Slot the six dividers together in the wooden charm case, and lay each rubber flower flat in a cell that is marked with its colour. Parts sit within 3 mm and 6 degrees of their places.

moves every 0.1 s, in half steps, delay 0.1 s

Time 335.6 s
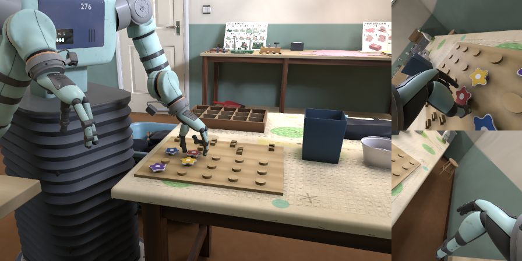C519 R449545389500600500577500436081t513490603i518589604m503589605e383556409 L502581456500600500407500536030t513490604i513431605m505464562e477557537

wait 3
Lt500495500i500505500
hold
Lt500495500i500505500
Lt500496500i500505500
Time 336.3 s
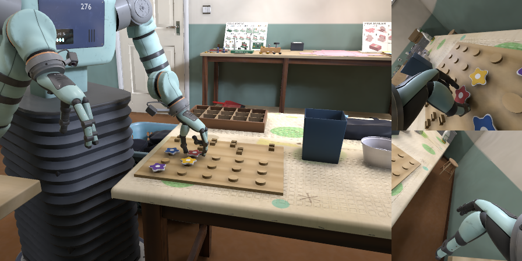C519 R449545389500600500577500436081t513490603i518589604m503589605e383556409 L502581456500600500407500536023t513486605i513436606m505464562e477557537

Lt500499500i500501500
Lt500496499i500505499m500500499
Li500504499m500500497
Lt500495499i500505499
Lm500500497
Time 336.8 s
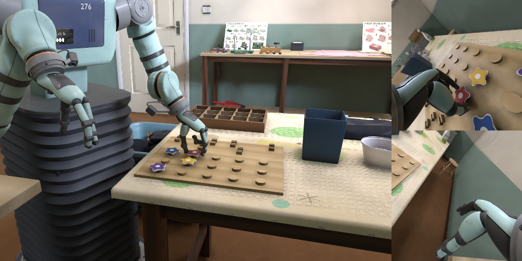C519 R449545389500600500577500436081t513490603i518589604m503589605e383556409 L502581456500600500407500536022t513485604i513437605m505463559e477557537

Lt500495500m500500497
Li501505500
L498494501t500494500
L498490501i500506499m500500499
L499482503t500494499i500507499
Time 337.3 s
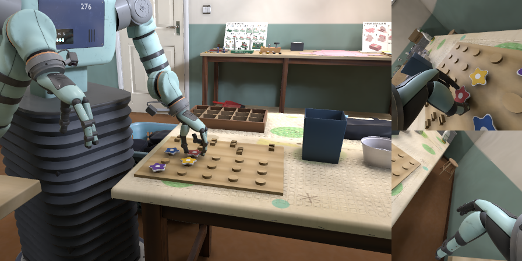C519 R449545389500600500577500436081t513490603i518589604m503589605e383556409 L502580456500600500407500536022t513485605i513437606m505463557e477557537

L503474505t500493499m500499499
L509470511500502500500e508496502
L516468523500506500500m500500499
L526468533500508500500i501507499m500500499
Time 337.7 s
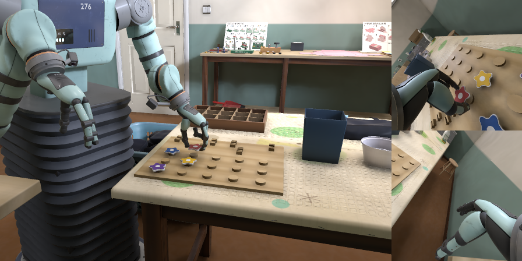C519 R449545389501600500577500436081t513490603i518589604m503589605e382556409 L504575458500600500407500537022t512485605i512437605m505463556e478556538

L534472543500510500500t501492499
L538480554500514500500i501508499m500500499
L542488566500516500500t501491499i501509499m500500498e542456585
L541494576500518500500
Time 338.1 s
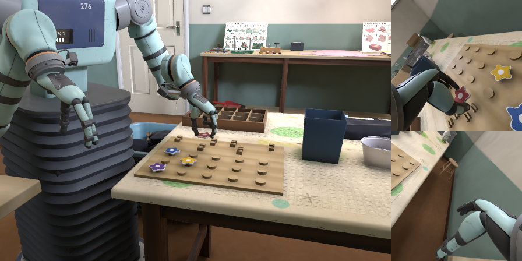C519 R449545389500600500577500436081t513490603i518589604m503589605e382556409 L512570468499600500411500546022t513485605i513437605m506463555e484550552

L533498582500520500500
L523498588500520500500
L510494594500520500500
L497494592500520500500
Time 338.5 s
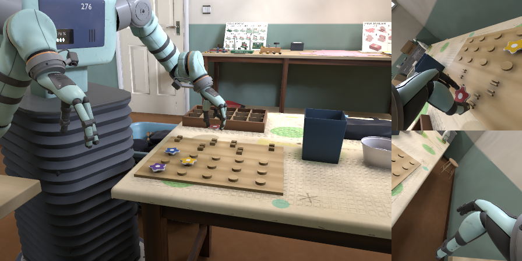C519 R449545390500600500577500436081t513490603i518589604m503589605e383556409 L518570487499600500419500559021t513484605i513438606m506463553e486533577

L484498590500518500500
L475500588500518500500
L470500589500518500500
L465500587500516500500
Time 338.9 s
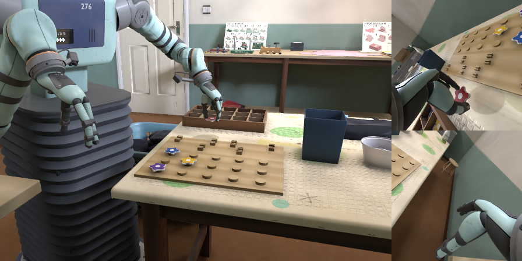C519 R449545390500600500577500436081t513490603i518589604m503589605e383556409 L515570507499600500429500570021t513484605i513438606m506463553e476513596

L459502581500514500500
L456502576500514500500
L458502572502512499500
L463504565502510499500
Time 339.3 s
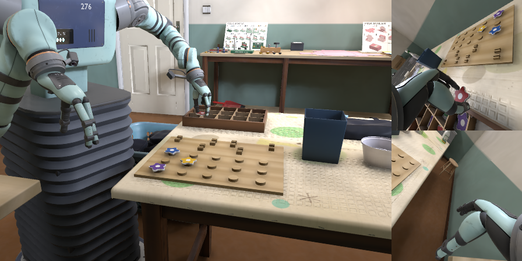C519 R449545390500600500577500436081t513490603i518589604m503589605e383556409 L506571525500600499438500578021t513484605i513438606m506463553e463495605

L472504551500508500500
L480504537501506502500
L488502523
L493500511500502500500
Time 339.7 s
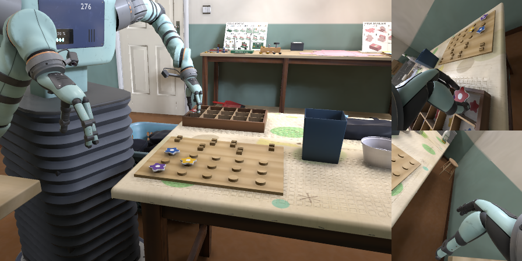C519 R449545390500600500577500436081t513490603i518589604m503589605e383556409 L501572535499600500442500581021t513484605i513438606m506463553e459485607

hold
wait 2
L497496499
hold
hold
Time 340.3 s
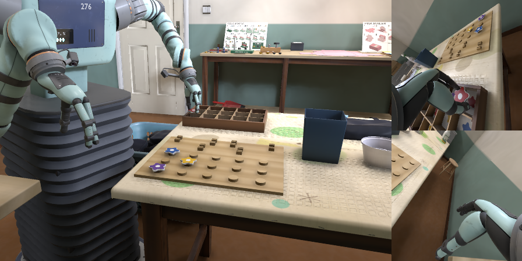C519 R449545390500600500577500436081t513490603i518589604m503589605e383556409 L500572536499600500443500582021t513484605i513438606m506463553e459485607

hold
hold
L497498499
hold
L497496499
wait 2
L498500501500496500500
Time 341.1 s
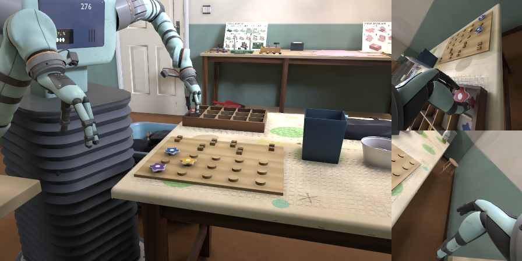C519 R449545390500600500577500436081t513490603i518589604m503589605e383556409 L500572536499600500443500582021t513484605i513438606m506463553e458485607

L499504503497494499500
L499504505497494499500
L499504505498494501500
L499504503500496500500
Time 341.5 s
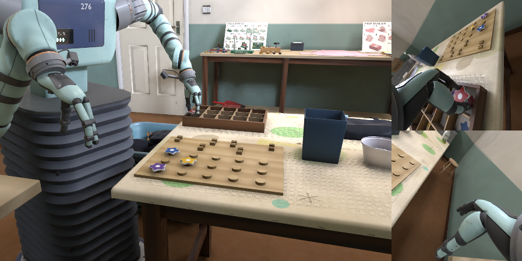C519 R449545390500600500577500436081t513490603i518589604m503589605e383556409 L500574537499600498439501579021t513484605i513438606m506463553e456487607

L498504501
L497502499
hold
hold
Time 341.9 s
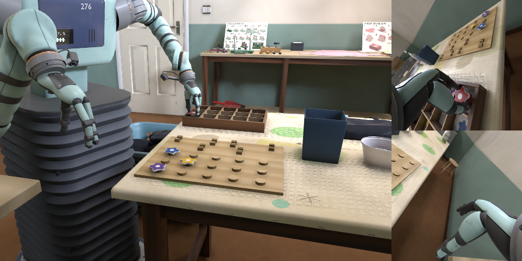C519 R449545390500600500577500436081t513490603i518589604m503589605e383556409 L500575537499600498438501579022t513485605i513438605m506463553e455489607

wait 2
Lt500496499i500504499
Lt500501500i500501500
Li500499500
Lt500501500i500498500
Lt500502500i500498500
Lt500503500i500497500
Li500497500m500500501
